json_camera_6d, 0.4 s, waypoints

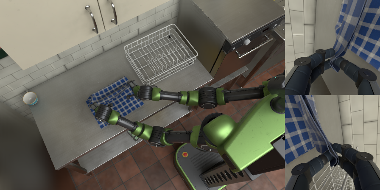R -78 -70 1503, -49 -50 72, -18 -74 -64, 0, tips 0 -4 145, 12 7 148, -12 3 146. L -300 71 1445, -54 -33 77, 38 72 58, 0, tips 0 8 145, 12 -4 147, -12 -4 146. Camera 2360, -3 -41 -91
{"right": {"position": [-0.078, -0.070, 1.503], "rotation": [-0.854, 0.445, -0.270, -0.184, -0.744, -0.643], "gripper": 0.000, "thumb": [0.000, -0.004, 0.145], "index": [0.012, 0.007, 0.148], "middle": [-0.012, 0.003, 0.146]}, "left": {"position": [-0.300, 0.071, 1.445], "rotation": [0.751, -0.606, 0.262, 0.382, 0.723, 0.576], "gripper": 0.000, "thumb": [0.000, 0.008, 0.145], "index": [0.012, -0.004, 0.147], "middle": [-0.012, -0.004, 0.146]}}

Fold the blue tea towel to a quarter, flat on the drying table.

{"right": {"position": [-0.074, -0.062, 1.506], "rotation": [-0.866, 0.423, -0.267, -0.178, -0.759, -0.627], "gripper": 0.000, "thumb": [0.000, 0.018, 0.133], "index": [0.012, -0.012, 0.139], "middle": [-0.012, -0.014, 0.138]}, "left": {"position": [-0.295, 0.080, 1.449], "rotation": [0.753, -0.602, 0.265, 0.388, 0.732, 0.560], "gripper": 0.000, "thumb": [0.000, -0.013, 0.134], "index": [0.012, 0.014, 0.138], "middle": [-0.012, 0.012, 0.139]}}
